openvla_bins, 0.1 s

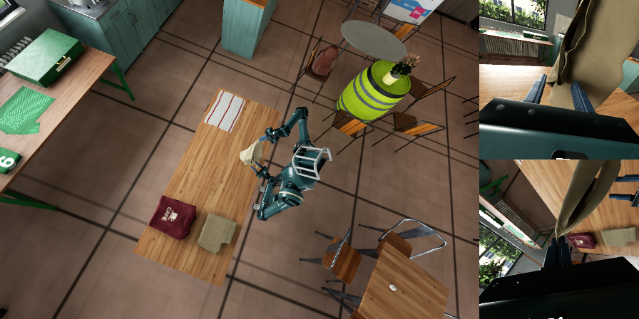R 160 -152 1500, -73 22 65, 54 76 35, 3. L 129 49 1779, -72 -66 22, 69 -64 35, 48. Base. Camera 2724, 15 -34 -93

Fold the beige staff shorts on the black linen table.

128 128 128 128 128 128 6 127 127 128 128 128 128 112 128 128 128
